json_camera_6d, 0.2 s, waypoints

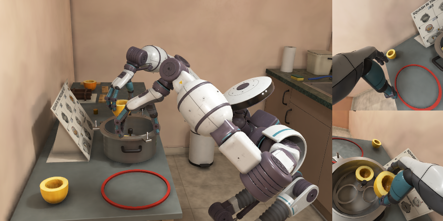R -219 -30 1621, -4 94 35, -70 22 -67, 88, tips 22 3 154, 35 111 155, 9 112 154. L -98 74 1191, -4 94 34, 98 -3 18, 108, tips 21 6 153, 34 -122 155, 9 -123 154. Base. Camera 762, 4 -94 -34
{"right": {"position": [-0.219, -0.030, 1.621], "rotation": [0.710, 0.272, -0.650, -0.703, 0.225, -0.675], "gripper": 0.088, "thumb": [0.022, 0.003, 0.154], "index": [0.035, 0.111, 0.155], "middle": [0.009, 0.112, 0.154]}, "left": {"position": [-0.098, 0.074, 1.191], "rotation": [-0.181, -0.344, 0.921, 0.983, -0.027, 0.183], "gripper": 0.108, "thumb": [0.021, 0.006, 0.153], "index": [0.034, -0.122, 0.155], "middle": [0.009, -0.123, 0.154]}, "base": [0.000, 0.000, 0.000]}

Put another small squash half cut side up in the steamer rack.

{"right": {"position": [-0.212, 0.018, 1.628], "rotation": [0.719, 0.258, -0.646, -0.695, 0.224, -0.683], "gripper": 0.074, "thumb": [0.024, 0.038, 0.151], "index": [0.033, 0.092, 0.154], "middle": [0.009, 0.097, 0.153]}, "left": {"position": [-0.098, 0.073, 1.192], "rotation": [-0.179, -0.338, 0.924, 0.983, -0.027, 0.181], "gripper": 0.108, "thumb": [0.021, 0.007, 0.153], "index": [0.034, -0.123, 0.154], "middle": [0.009, -0.123, 0.154]}, "base": [-0.001, 0.000, 0.000]}
